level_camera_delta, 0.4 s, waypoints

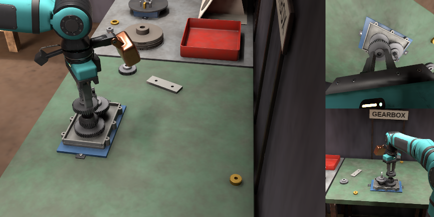R -201 604 808, 0 100 0, -46 0 89, 26. Camera 1563, -1 62 79, 100 1 0

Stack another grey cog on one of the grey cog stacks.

R501504500500500499474
